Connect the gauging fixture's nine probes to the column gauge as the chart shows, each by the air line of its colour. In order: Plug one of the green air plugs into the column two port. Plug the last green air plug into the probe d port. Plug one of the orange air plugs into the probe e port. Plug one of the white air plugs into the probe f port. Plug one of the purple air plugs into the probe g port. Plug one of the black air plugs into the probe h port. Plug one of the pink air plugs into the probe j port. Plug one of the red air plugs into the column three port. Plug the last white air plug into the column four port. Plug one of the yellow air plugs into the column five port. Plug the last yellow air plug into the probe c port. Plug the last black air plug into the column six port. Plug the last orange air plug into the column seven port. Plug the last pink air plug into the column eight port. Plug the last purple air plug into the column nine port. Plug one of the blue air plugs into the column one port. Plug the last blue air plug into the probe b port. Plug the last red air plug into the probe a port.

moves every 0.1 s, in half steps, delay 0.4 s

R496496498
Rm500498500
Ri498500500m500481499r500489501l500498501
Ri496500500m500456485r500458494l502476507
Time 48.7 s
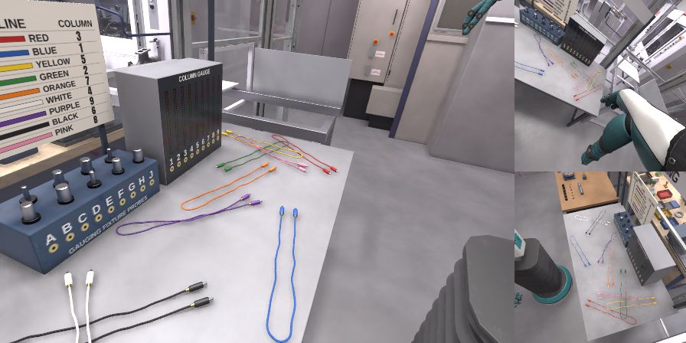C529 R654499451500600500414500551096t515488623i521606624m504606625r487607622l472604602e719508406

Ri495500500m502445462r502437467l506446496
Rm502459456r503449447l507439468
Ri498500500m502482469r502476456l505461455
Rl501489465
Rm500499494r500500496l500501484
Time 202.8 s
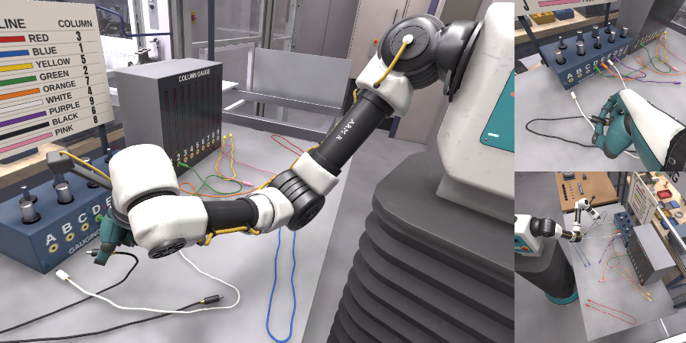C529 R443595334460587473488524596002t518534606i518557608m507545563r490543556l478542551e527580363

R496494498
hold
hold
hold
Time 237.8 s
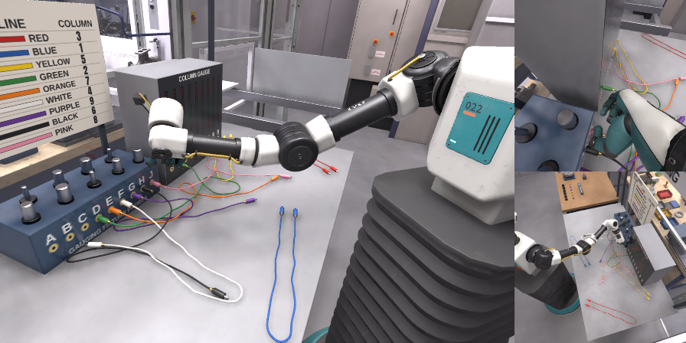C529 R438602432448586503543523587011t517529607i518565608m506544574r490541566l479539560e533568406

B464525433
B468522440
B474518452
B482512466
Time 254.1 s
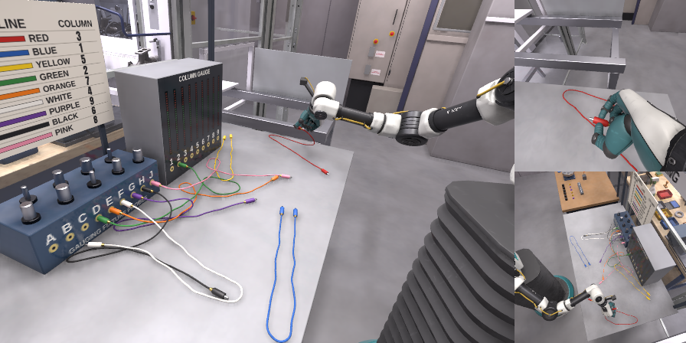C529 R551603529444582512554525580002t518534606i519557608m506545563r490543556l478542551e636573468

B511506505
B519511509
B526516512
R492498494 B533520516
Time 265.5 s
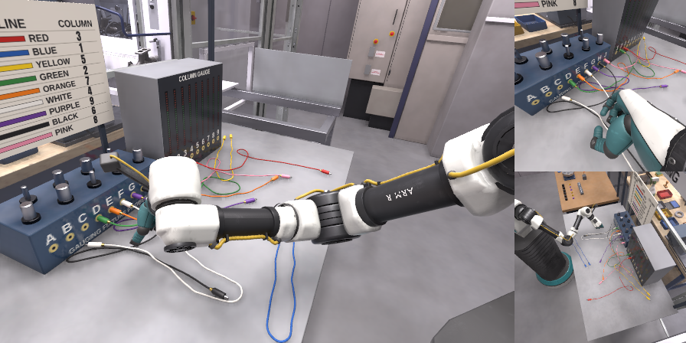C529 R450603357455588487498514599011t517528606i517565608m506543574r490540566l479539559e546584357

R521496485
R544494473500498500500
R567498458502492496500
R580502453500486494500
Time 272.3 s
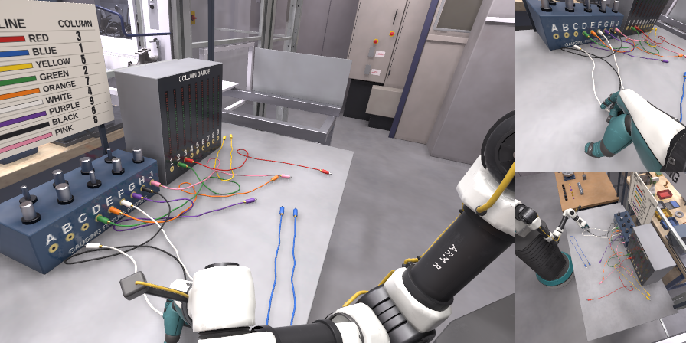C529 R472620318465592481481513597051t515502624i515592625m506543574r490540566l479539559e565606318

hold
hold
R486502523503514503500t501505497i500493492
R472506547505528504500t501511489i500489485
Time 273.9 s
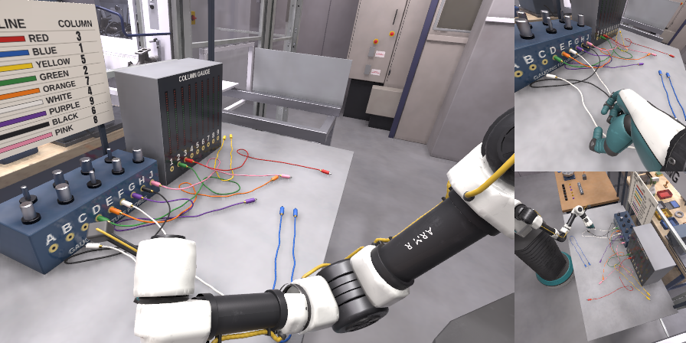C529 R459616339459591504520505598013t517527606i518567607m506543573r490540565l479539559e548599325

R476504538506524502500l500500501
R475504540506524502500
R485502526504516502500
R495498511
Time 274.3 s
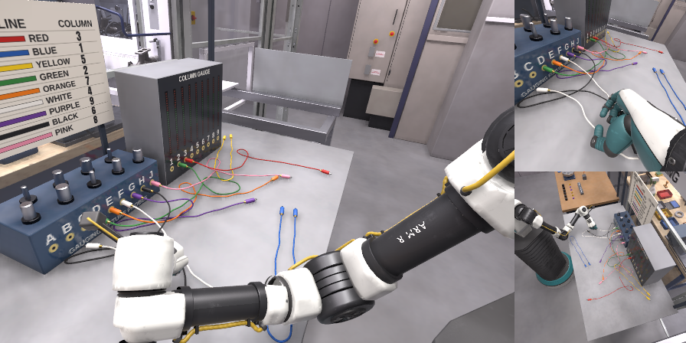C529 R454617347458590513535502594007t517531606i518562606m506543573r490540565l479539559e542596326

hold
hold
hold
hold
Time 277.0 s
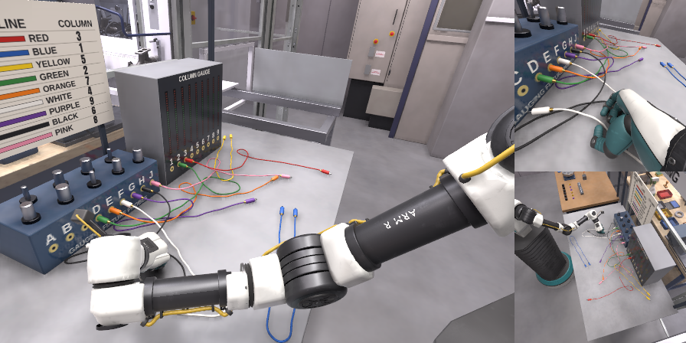C529 R443629362460589522548500588009t517530606i518565607m506543574r490540566l479539560e530588326

R503502499t499498500i500495500
R503496497t499496500i500496500
R503488497i500496501
R509476484i501496500
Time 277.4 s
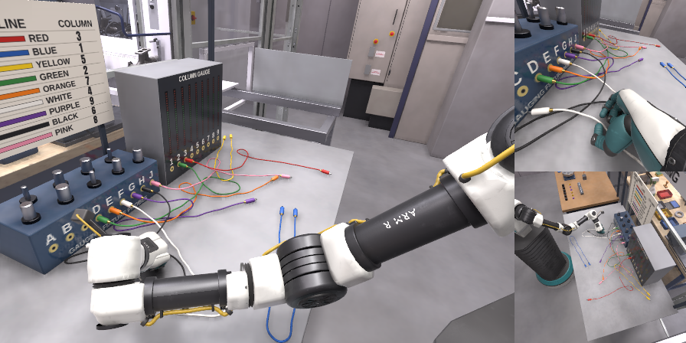C529 R443629363460589523548500587003t518533606i518561608m506543574r490540566l479539560e530588326

R516460466i501495500
R524454447i501495499
R524456436t500504499i500497498
R525468428t501512496i502491494m500500497r500500497l500500498
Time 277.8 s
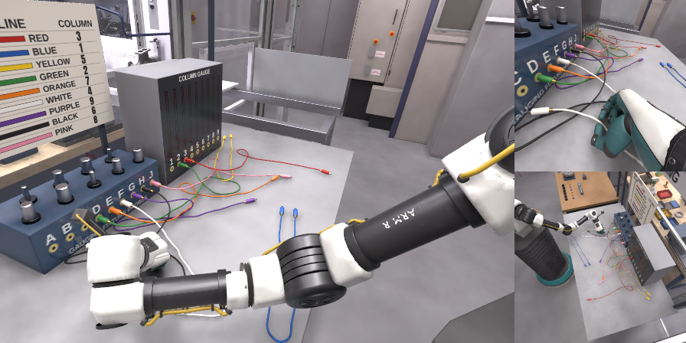C529 R443628362460589522548500588003t518531606i519555608m506543574r490540566l479539560e530588326

R527478423t500504501i500502501m499500500r500499500l500500499
R533490419t500503501m500500501r500500501l500500501
R540502419t500503501l500500501
R546516426t500505500
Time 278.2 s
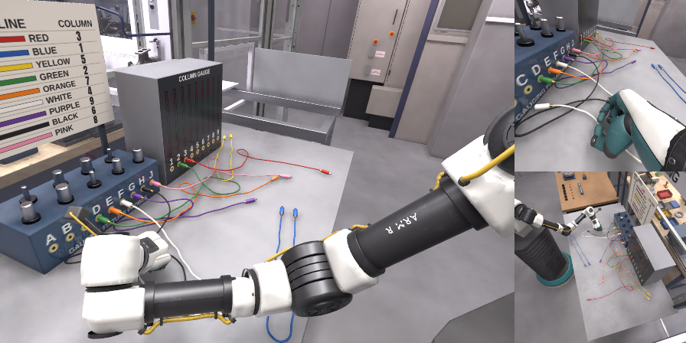C529 R446621354460589522548500588000t518532606i520549607m506543574r490540566l479539560e532590323

R547528433t500505500
R539532447t500503499i500499499
R532532459t501507495i501492494m500500498r500500498l500500499
R522526472t502514491i503485490m500500497r500500497l501500497
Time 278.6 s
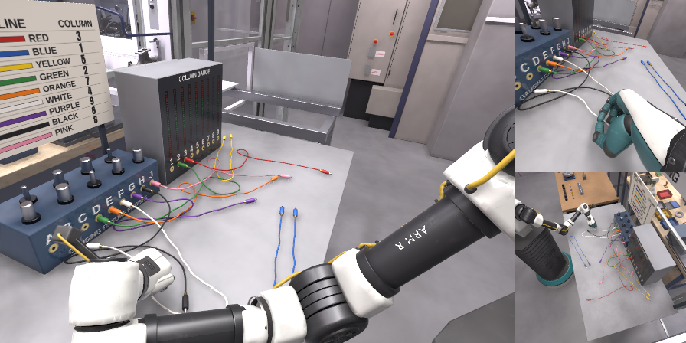C529 R452619338460589522548500588000t518537606i520551608m506543574r490540566l479539560e536594314

R515516485t503518488i503482487m500500497
R508504492i503484488m500500497r500500497l501501497
Rm500500497r500500497l501500497
Rm500500497r500500497l500500498
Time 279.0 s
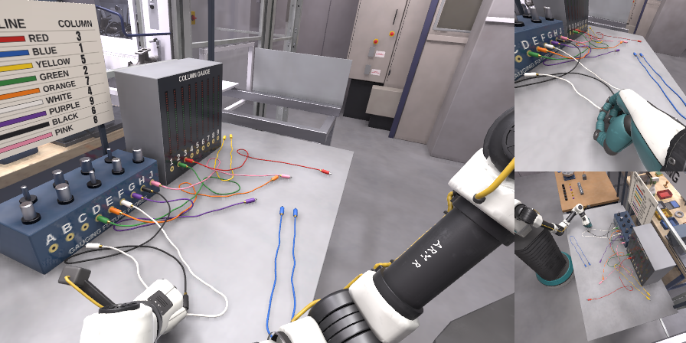C529 R459625327460589523548500588000t517541606i520551608m507543574r490540566l478539559e544598306

Rm500500497r500500497l500500498
Rm500500497r500500497l500500498
R502494501
R498482510t503512492i502491492m500500501r500500501l500500501
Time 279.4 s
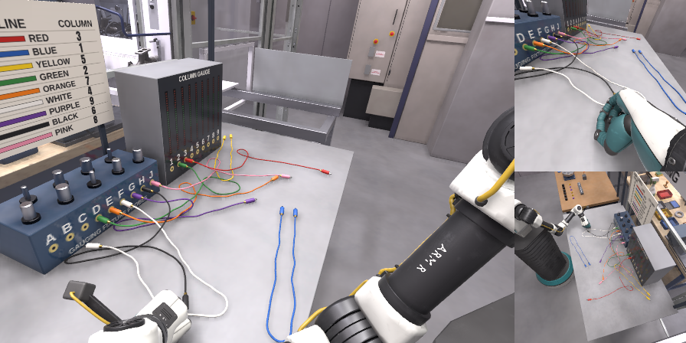C529 R461628325460589522548500588000t517541606i519550607m507543570r490540562l479540556e545599305

R490466524t502499499i500504498m500499503l501499502
R481456546499498497500t501490501i498514500m499500507r499501505l500499505
R473456567498498495500t501488502i498514501m499500506r499500504
R466466583496498494500m500501504r500500504l500500503
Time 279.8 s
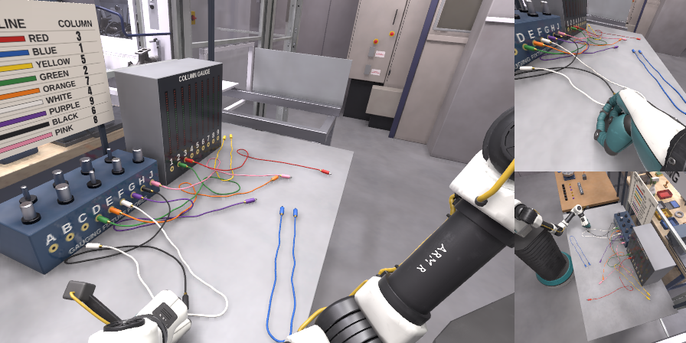C529 R461628325460589522548500588000t517541606i519550607m507543566r491540559l479540553e545599305

R461478590496498494500t499495500r500500502
R460490592498498495500r500500502l500500501
R463498591498498495500
R467502581498498495500
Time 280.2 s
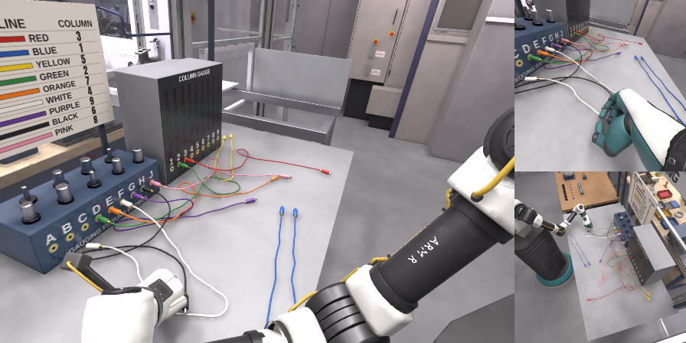C529 R458621333461590521548499588004t518533606i518561607m506543572r490540563l479539557e541597311

R473504567497498497500
R484502539
hold
hold
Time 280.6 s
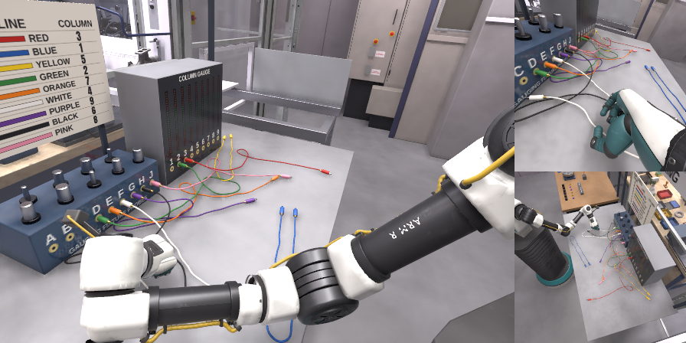C529 R450619351465592519546500589011t517529606i518565607m506544574r490540566l478539559e533591324

R504494500
hold
R499500502
R492504503
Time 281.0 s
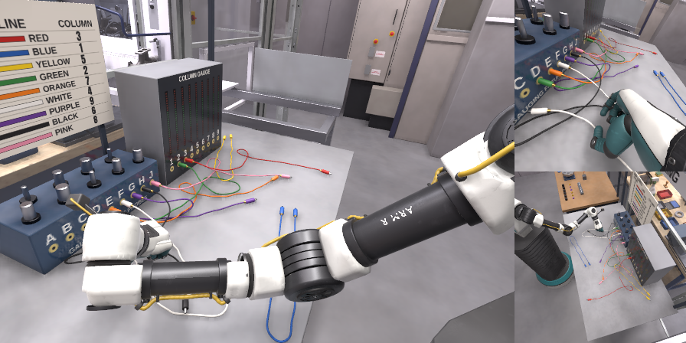C529 R446621361466593517546500589011t517529606i518565607m507544574r490540566l478539559e530587328

R489514506
R490526504
R494532504
R497528501
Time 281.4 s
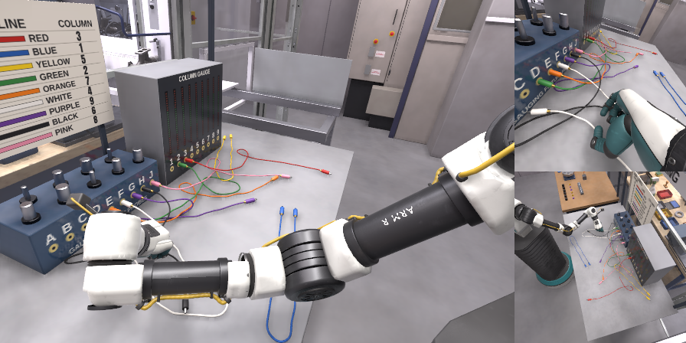C529 R446621361466592517546500589011t517529606i518565607m507544574r490540566l478539559e530588328

R499520502
R500512500
R501506498
Rt501500501
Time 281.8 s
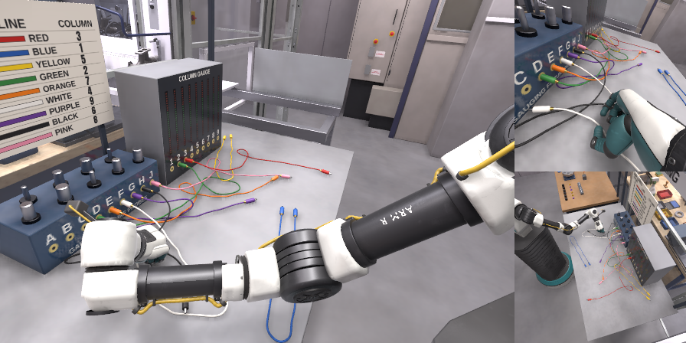C529 R443626362466593517546500589011t517529606i518565607m507544574r490540566l478539559e528586327

R503504499
hold
Ri499500501
Rt500504501i500496501
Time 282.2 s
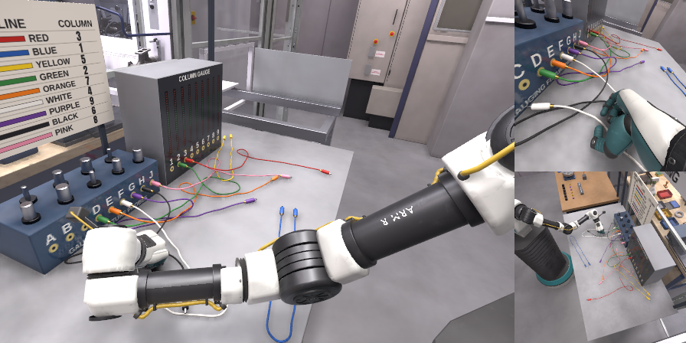C529 R443629362466592517546500589010t517529606i518565607m507544574r490540566l478539559e528586326

hold
Rt500504500i501495500
Ri500495500
Rt499502500i500495500
R503502497i500496501
Rt499502501i500496501
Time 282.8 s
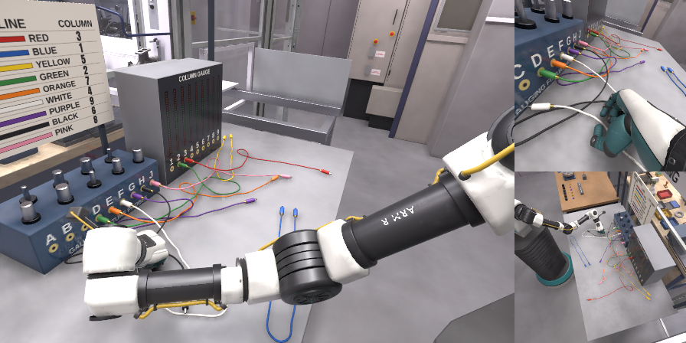C529 R443629362466592517546500589006t518532606i518562608m507544574r490540566l478539559e528586326

R505500493t499503501i500496501
R507500488i501496500
R512500477t500503500i501495499
R516500466t500503500i501495499
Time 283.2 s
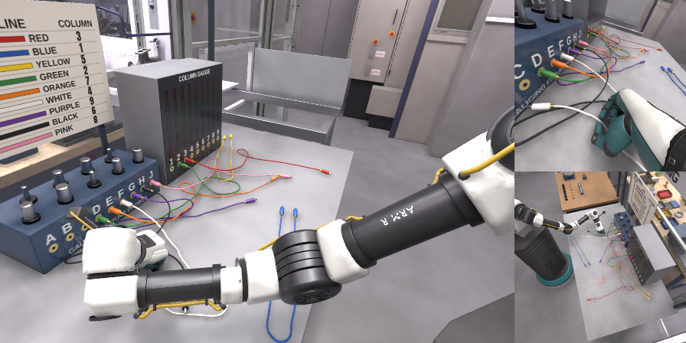C529 R442629362466592518546500589001t518535606i519557607m507544574r490540566l478539559e528586326

R522500453t499504500
R525500450t500503498i500496498
R520500463t501511493i502489492m500500498r500501498l501501498
Rt502518488i504483487m500500497r500500497
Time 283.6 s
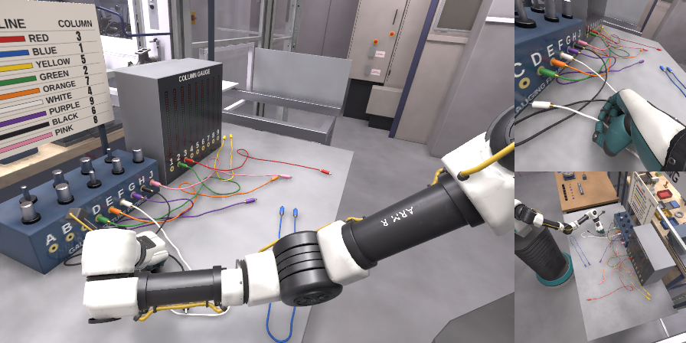C529 R443629361466592517546500589000t518538606i519553608m507544574r490540566l478539559e528587325

Rt502519488i504482487m500500497l501501497
Rm500500497r500500497
Rm500500497r500500497l500500498
R504498495t503519488m500500497l500500498
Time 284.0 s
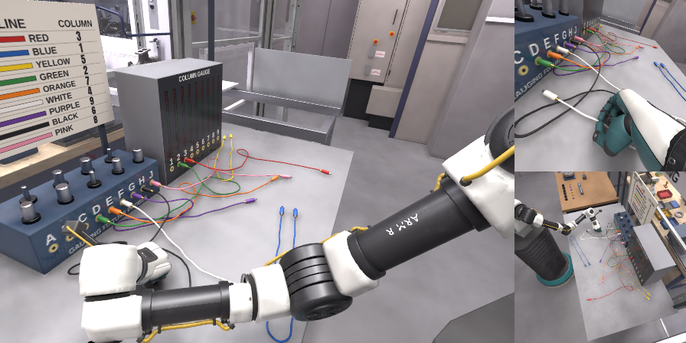C529 R447629353466592517546500589000t518538606i519552608m507544573r490540565l479539559e532590322

R509500482m500500497r500500497l500500498
R517500464m500500497l500501498
R527500444m500500497r500501497l500501498
R534500432m500500497l500501498
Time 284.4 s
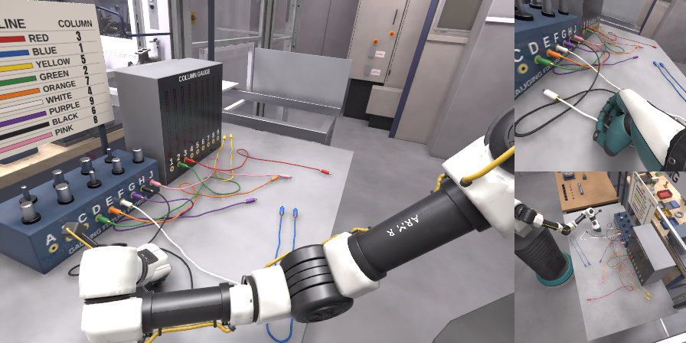C529 R447629352466592517546500589000t518539606i520550607m507544569r490540562l479540556e532590322

R539500427r500501498l500501498
R540500428m500501498
R540500434r500501499l500501499
R537500442
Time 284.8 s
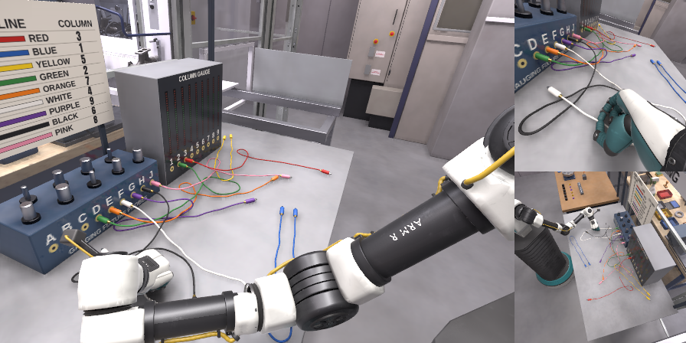C529 R449629347466592517546500589000t517539606i519550607m507544566r490541559l478540553e534592319

R531500456r499501499
R523500471r499501499
R513500484i504483487
hold
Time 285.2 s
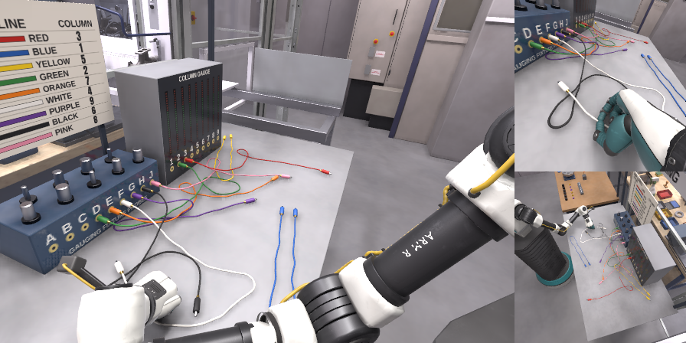C529 R456629333466592517546500589000t518539606i519550607m507545563r490542557l478542551e540596311

hold
hold
Rt502516489i503486489m500500501r500500501l500499501
R503498497t501506496i501498496m500500504r500499502l500500503
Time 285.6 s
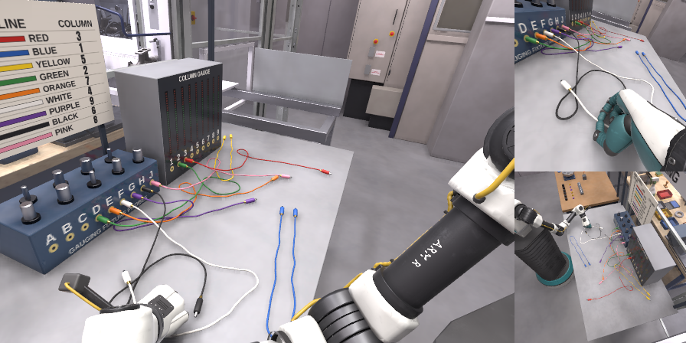C529 R460629327466592517546500589000t518539606i519551607m507545563r490543556l478542551e543598307

R503494499t500494501i498511500m499499509r500498506l501498507
R503488499t500490501i498514501m499499509r500498508l501498507
R501478503t500487502i498513501m500499507r500499507
R497470507501502503500t500493500i499507500l501499503
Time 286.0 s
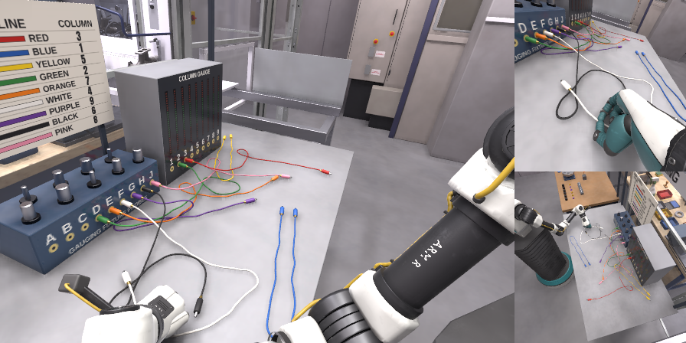C529 R461629327466592517546500589000t517539606i519550607m507545563r490543556l478542551e543598307

R488462525504506506500i500502500r500500502
R477456540506512507500i500499500
R469458554507516509500t500501500
R468468558506518511500
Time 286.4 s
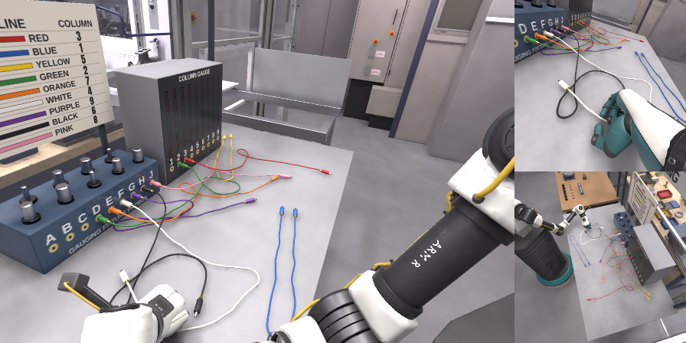C529 R461627327466593517546500589008t518531607i518564608m506543573r490540564l478540558e543598307

R469478554506516511500
R476484542505514509500
R487490527504508506500
R494496515503504503500
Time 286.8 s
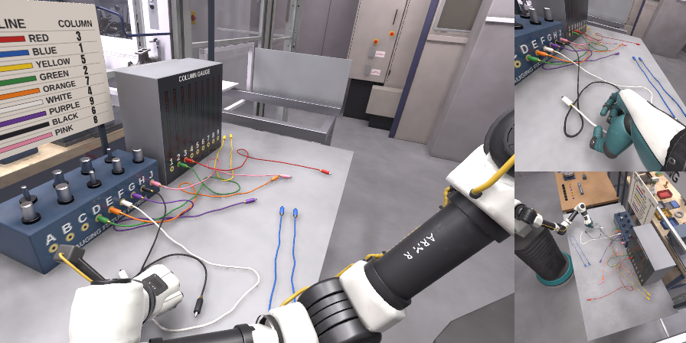C529 R456620334464590523552499586011t518528606i517565608m507543574r490540566l479539560e538595311

hold
hold
hold
R475514518
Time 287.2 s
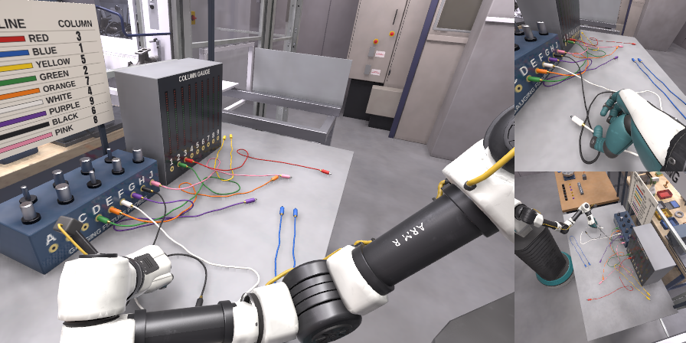C529 R451617343461587529560500580010t518529606i517565608m507543574r490540566l479539560e532591315

R448530537
R439542544
R449542535
R473534519
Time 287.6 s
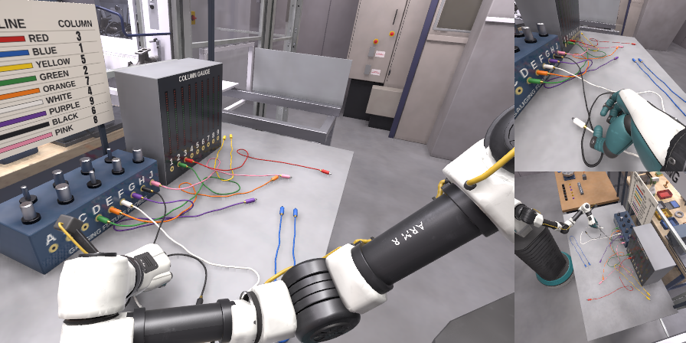C529 R450618344461587530560500580010t518529606i517565608m507543574r490540566l479539560e532591315

R491522507
R509510495
R518504488
R522502483m499500502
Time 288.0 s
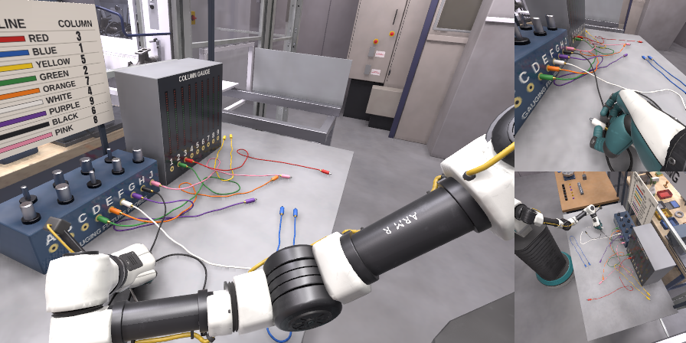C529 R440626351461587530560499580010t518529606i517565608m507543574r490540566l479539560e523584315

R519500484
R512502492
R503504497t499499500
R500504500
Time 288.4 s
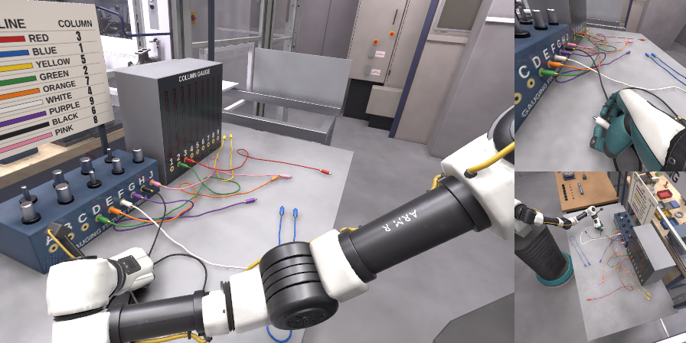C529 R440629352461587530560500580010t518529606i517565608m507543573r490540566l479539560e523583314

Rm500501500
Rt499499501
Rm501501500
hold
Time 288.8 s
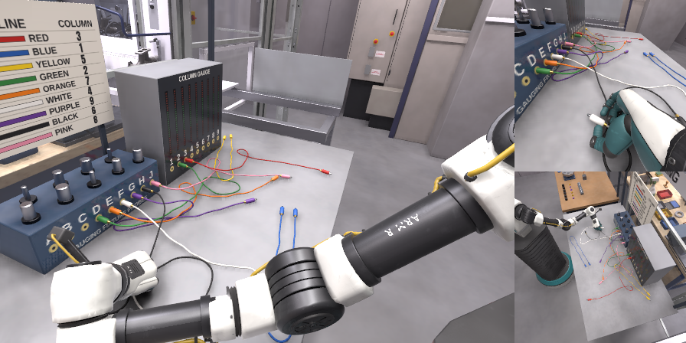C529 R441629350460587530560500580010t518529606i518565607m506543575r490540566l479539560e525585314

Rt500504501i500496501
R501502498
R499502497i500495500m499499500
Rt500502500i501495500
